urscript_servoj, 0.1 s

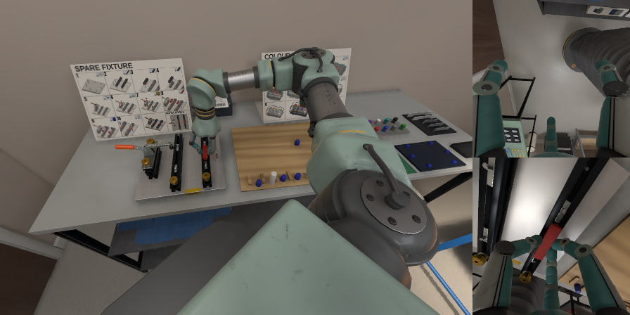R joints 95 53 -104 102 -112 91 -33, 485 -283 68, -1 10 -100, -59 -80 -7, 12, tips 0 -25 147, 8 4 146, -6 5 147. L joints -2 128 24 124 -79 100 -80, 307 333 324, 0 0 -100, 0 -100 0, 142, tips 0 82 147, 71 -41 147, -71 -41 147. Torso joints 376. Base. Head -43 49. Camera 82 -53 548, 48 -45 -75, -68 -74 0
servoj([1.6598, 0.9274, -1.8156, 1.7859, -1.9492, 1.5812, -0.5743]) # right
rq_move(234) # right
set_thumb([0.000, -0.025, 0.147]) # right
set_index([0.008, 0.004, 0.146]) # right
set_middle([-0.006, 0.005, 0.147]) # right
servoj([-0.0391, 2.2314, 0.4136, 2.1684, -1.3784, 1.7511, -1.3978]) # left
rq_move(0) # left
set_thumb([0.000, 0.082, 0.147]) # left
set_index([0.071, -0.041, 0.147]) # left
set_middle([-0.071, -0.041, 0.147]) # left
set_torso([0.376])
set_base([0.000, 0.000, 0.0000])
set_head([-0.7440, 0.8511])

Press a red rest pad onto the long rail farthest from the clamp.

servoj([1.6500, 0.9247, -1.8158, 1.7828, -1.9521, 1.5725, -0.5701]) # right
rq_move(254) # right
set_thumb([0.000, -0.013, 0.143]) # right
set_index([0.005, -0.001, 0.144]) # right
set_middle([-0.003, -0.003, 0.143]) # right
servoj([-0.0406, 2.2317, 0.4139, 2.1677, -1.3782, 1.7505, -1.3978]) # left
set_base([0.000, 0.000, -0.0003])
